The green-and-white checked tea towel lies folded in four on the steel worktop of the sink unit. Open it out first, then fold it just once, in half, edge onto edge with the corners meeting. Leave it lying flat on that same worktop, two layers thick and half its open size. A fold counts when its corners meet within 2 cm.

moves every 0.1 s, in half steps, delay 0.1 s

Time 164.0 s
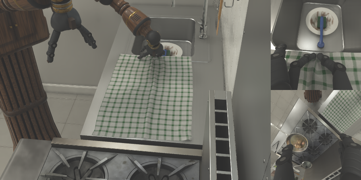C539 R441655496500600500581500559126t500425645i523574647m500574647r477574647e371625537 L518792683508584554599501484001t500512644i523414642m500494645r477405636e455705700

Li500498498
Lt500495498i500499499m500506497r500503502
Lt500488495i500498499m500516492
Lt500482491i500501500m500525485
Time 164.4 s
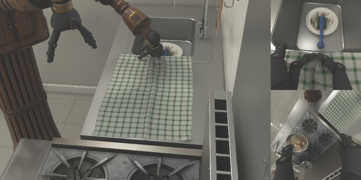C539 R441655496500600500581500559126t500425645i523574647m500574647r477574647e371625537 L518792683508584554599501484000t500512644i523415642m500494645r477405635e455705700

L499506504499500497500t500481490i500503502m500526484r500506504
Li500504502
Lt500481490i500505502
L499504502501500498500r500507505
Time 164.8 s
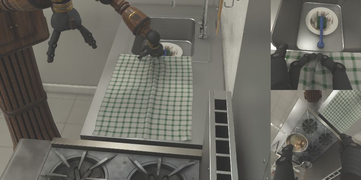C539 R441655496500600500581500559126t500425645i523574647m500574647r477574647e371625537 L518792683508584554599501484000t500512644i523418643m500494645r477405635e455704700

L498488499504500499500i500503501
L498470493506498502500
L497454476503500503500t500483492i500501501m500523487r500507504
L493446456501502503500t500489495i500502501m500514493r500506504
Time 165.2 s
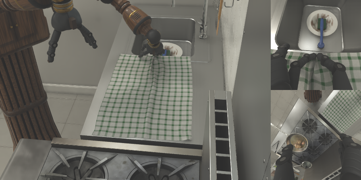C539 R441655496500600500581500559126t500425645i523574647m500574647r477574647e371625537 L518788681506583556599502485000t500511644i523422644m500494645r477411640e456703700

L490446446499504502500t500492497m500510496r500505503
L489450448499504504500t500491496i500501500m500512494r500504502
L493468468t500488495m500515492r500501500
L497490491499502502500t500490496m500513494r500501500
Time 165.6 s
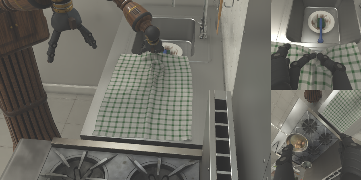C539 R441655496500600500581500559126t500425645i523574647m500574647r477574647e371625537 L516777671507583555598504482000t500512644i523423645m500494645r477417643e459699699

L500500500t500492496m500511495r500503501
hold
Lr500504502
Lt500491497r500503501
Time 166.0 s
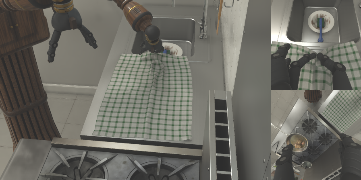C539 R441655497500600500581500559126t500425645i523574647m500574647r477574647e371625537 L516777670506583555598505481000t500512644i523423645m500494645r477420644e460698699

hold
hold
hold
hold
Lt500491496
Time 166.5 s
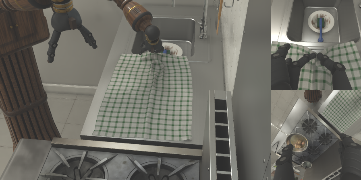C539 R441655496500600500581500559126t500425645i523574647m500574647r477574647e371625537 L516776670506583555598505481000t500511645i523423645m500494645r477422645e460698699

Lm500512495
hold
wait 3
L495474475498500499500
L493448451496500501500
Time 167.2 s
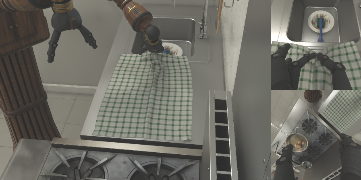C539 R441655496500600500581500559126t500425645i523574647m500574647r477574647e371625537 L516777670506583555598505481000t500511645i523423645m500494645r477422645e460698699

L491438444494500500500
L488440446494500500500t500489495i500499500m500515493
L489440444492500499500t500491496m500512494
L490440446491500501500
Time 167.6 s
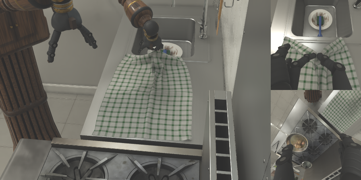C539 R441655496500600500581500559126t500425645i523574647m500574647r477574647e371625537 L514764659507585552598504481000t500511645i523423645m500494645r477422645e463693697

L492440447490502499500
L491440444488502498500
L489442444486502498500
L489444442484502497500
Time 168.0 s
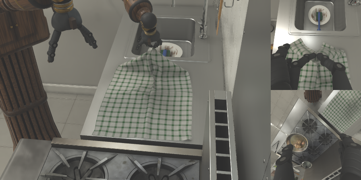C539 R441655496500600500581500559126t500425645i523574647m500574647r477574647e371625537 L512751646508589545598501480000t500511645i523422645m500494645r477422645e467689695

L489444442482502496500
L490446440480504498500
L490448440480504498500
L490448440478502497500
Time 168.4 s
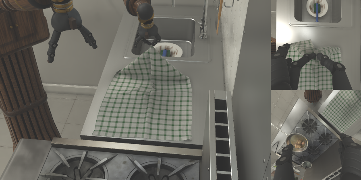C539 R441655496500600500581500559126t500425645i523574647m500574647r477574647e371625537 L510739633511594532597496477000t500511645i523422645m500494645r477422645e469685693

L489450438476502496500
L489452438476502496500
L489460438473502498500
L489470436473502500500
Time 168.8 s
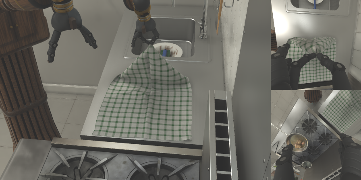C539 R441655496500600500581500559126t500425645i523574647m500574647r477574647e371625537 L507728618514598515597489477000t500511645i523422645m500494645r477422645e471687689

L490486438474498502500
L492498441475498505500
L491504443477498505500
L492506447479496506500
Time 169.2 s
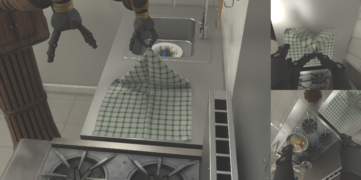C539 R441655496500600500581500559126t500425645i523574647m500574647r477574647e371625537 L505724604513599496597487480000t500511645i523422645m500494645r477422645e471694683

L494504467486498504500
hold
hold
hold
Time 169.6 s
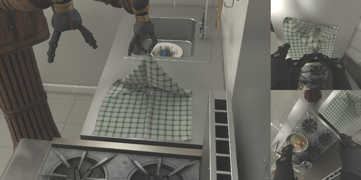C539 R441655496500600500581500559126t500425645i523574647m500574647r477574647e371625537 L504725596510598486598488483000t500511645i523422645m500494645r477422645e470700679

hold
L500500500
hold
hold
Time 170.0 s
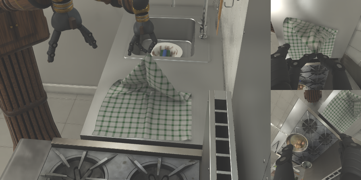C539 R441655496500600500581500559126t500425645i523574647m500574647r477574647e371625537 L504725597510598486598487483000t500511645i523422645m500494645r477422645e470700680

hold
hold
hold
hold
hold
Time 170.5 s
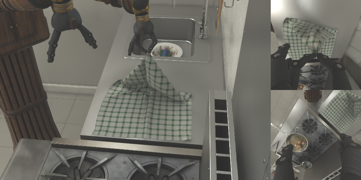C539 R441655496500600500581500559126t500425645i523574647m500574647r477574647e371625537 L504725597510598486598487483000t500511645i523422645m500494645r477422645e470700680

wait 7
L505486512504500499500
L509474524507500498500
L512468529507498498500
L511468531507498498500
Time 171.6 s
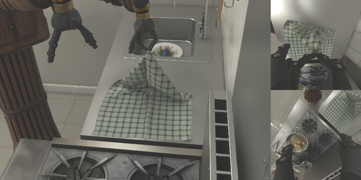C539 R441655496500600500581500559126t500425645i523574647m500574647r477574647e371625537 L505723599511599488598487482000t500511645i523422645m500494645r477422645e471697681

L511468531509498499500
L512470529509498499500
L512470527507498498500
L510472526508498496500
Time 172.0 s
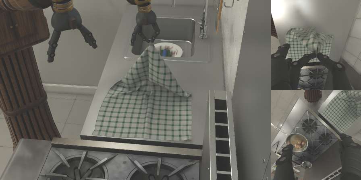C539 R441655496500600500581500559126t500425645i523574647m500574647r477574647e371625537 L508716606512599494598487483000t500511645i523422645m500494645r477422645e473689684

L505482518
L502492507
hold
hold
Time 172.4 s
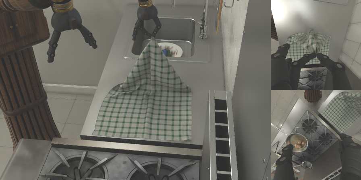C539 R441655496500600500581500559126t500425645i523574647m500574647r477574647e371625537 L510712610514599498598486484000t500511645i523422645m500494645r477422645e474683687

hold
hold
hold
hold
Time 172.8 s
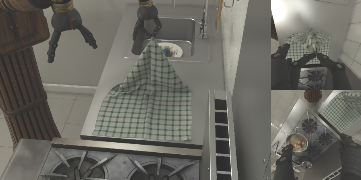C539 R441655496500600500581500559126t500425645i523574647m500574647r477574647e371625537 L510712609514599498598486484000t500511645i523422645m500494645r477422645e474683686

hold
hold
hold
hold
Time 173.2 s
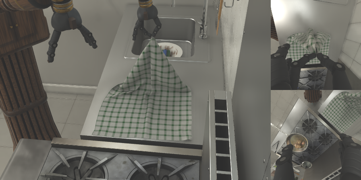C539 R441655496500600500581500559126t500425645i523574647m500574647r477574647e371625537 L510712609514599498598486484000t500511645i523422645m500494645r477422645e474683686

hold
hold
hold
hold
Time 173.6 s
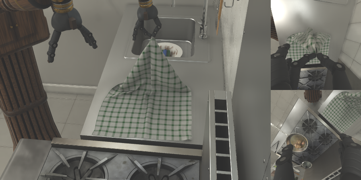C539 R441655496500600500581500559126t500425645i523574647m500574647r477574647e371625537 L510712609514599498598486484000t500511645i523422645m500494645r477422645e474683686

hold
hold
hold
hold
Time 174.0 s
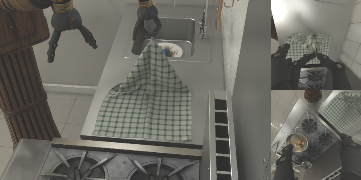C539 R441655496500600500581500559126t500425645i523574647m500574647r477574647e371625537 L510712609514599498598486484000t500511645i523422645m500494645r477422645e474683686

hold
hold
hold
hold
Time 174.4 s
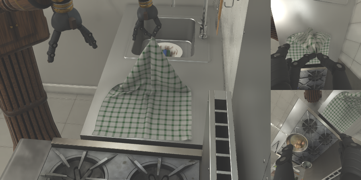C539 R441655496500600500581500559126t500425645i523574647m500574647r477574647e371625537 L510712609514599498598486484000t500511645i523422645m500494645r477422645e474683686

hold
hold
hold
hold
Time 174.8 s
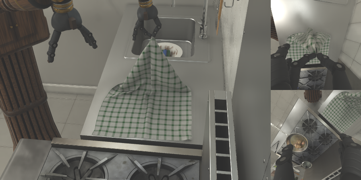C539 R441655496500600500581500559126t500425645i523574647m500574647r477574647e371625537 L510712609514599498598486484000t500511645i523422645m500494645r477422645e474683686

hold
hold
hold
hold
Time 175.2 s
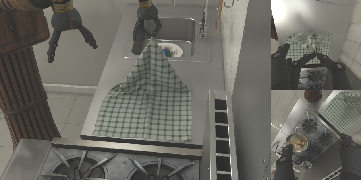C539 R441655496500600500581500559126t500425645i523574647m500574647r477574647e371625537 L510712609514599498598486484000t500511645i523422645m500494645r477422645e474683686

hold
hold
hold
hold
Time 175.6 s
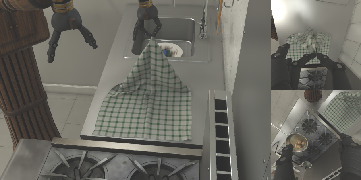C539 R441655496500600500581500559126t500425645i523574647m500574647r477574647e371625537 L510712609514599498598486484000t500511645i523422645m500494645r477422645e474683686

hold
hold
L496514480496502501500
L492528460489504501500
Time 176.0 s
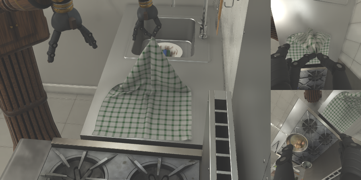C539 R441655496500600500581500559126t500425645i523574647m500574647r477574647e371625537 L510712609514599498598486484000t500511645i523422645m500494645r477422645e474683686

L491532451485504500500
L493532451485502500500
L492534453487500502500
L491534455489500503500
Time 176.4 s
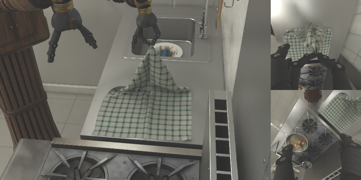C539 R441655496500600500581500559126t500425645i523574647m500574647r477574647e371625537 L508719599513598488597485483000t500511645i523422645m500494645r477422645e472695680

L491536457489500503500
L491538457489500503500
L491538457489500503500
L491538457491498503500
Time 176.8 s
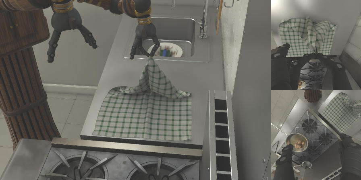C539 R441655496500600500581500559126t500425645i523574647m500574647r477574647e371625537 L506727589511597480598486484000t500511645i523422645m500494645r477422645e469707672

L491538457491498503500
L491536462491498503500
L495522477
hold
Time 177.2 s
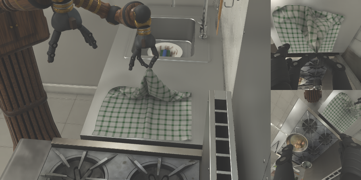C539 R441655496500600500581500559126t500425645i523574647m500574647r477574647e371625537 L504736580508596473598488486000t500511645i523422645m500494645r477422645e464717665

hold
hold
hold
hold
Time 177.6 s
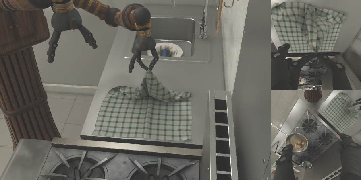C539 R441655496500600500581500559126t500425645i523574647m500574647r477574647e371625537 L504737579508596472598488486000t500511645i523422645m500494645r477422645e464718664

L495520477499500502500
L489540455501500504500
L487548448504500506500
L489548448507500504500t500490496m500514494
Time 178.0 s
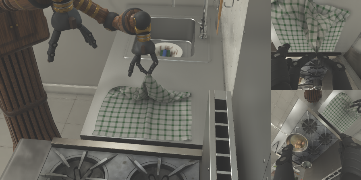C539 R441655497500600500581500559126t500425645i523574647m500574647r477574647e371625537 L503741574506596472598489486000t500511645i523422645m500494645r477422645e461723657

L489548448507498504500
L489546450507496504500t500488495m500517492
L488546452510496503500t500485493m500520489
L488548452511498504500t500483492m500522487
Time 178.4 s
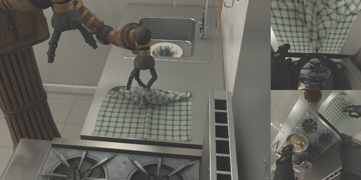C539 R441655496500600500581500559126t500425645i523574647m500574647r477574647e371626537 L501752563502597477599494487000t500511645i523422645m500494646r477422645e453731639

L491550451513496504500t500485493i500501500m500520489
L491552451515496505500t500484492m500522487
L490552453517496506500t500482490m500525485
L491552455520498504500t500480489m500528483
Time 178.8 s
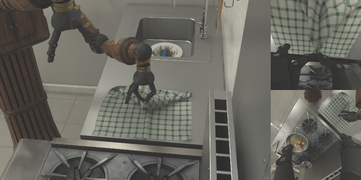C539 R441655496500600500581500559126t500425645i523574647m500574647r477574647e371625537 L499764552499599488599500489000t500511645i523423645m500494645r477422645e446731622

L493546462522498503500i500499500
L493538468523498501500
L494536473523500499500m500527483
L493538475522502497500
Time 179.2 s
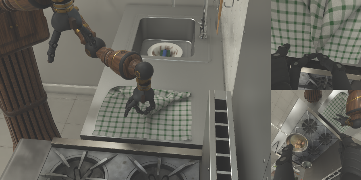C539 R441655496500600500581500559126t500425645i523574647m500574647r477574647e371625537 L497774544495600504599505491000t500511644i523422645m500494645r477422645e444725606

L493538477519504493500
L495538477517506493500
L495538477515508492500
L494536479511510491500
